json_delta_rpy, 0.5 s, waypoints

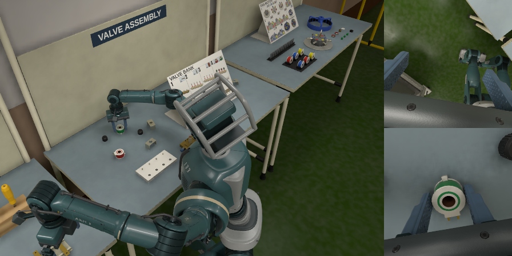R 574 -430 840, 0 1 -100, 90 44 0, 48. L 395 427 1189, 0 0 -100, 0 -100 0, 110. Base. Camera -24 855 2039, 12 -74 -66, -99 -16 0

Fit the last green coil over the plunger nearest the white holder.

{"right": {"position": {"x": 0.0, "y": 0.0, "z": 12.0}, "rotation": {"roll": 0.0, "pitch": 0.4, "yaw": -0.2}, "grip": 0.34}, "left": {"position": {"x": 0.2, "y": -0.1, "z": -0.6}}, "base": {"forward": -0.4, "left": 0.2, "turn_left": 0.0}}
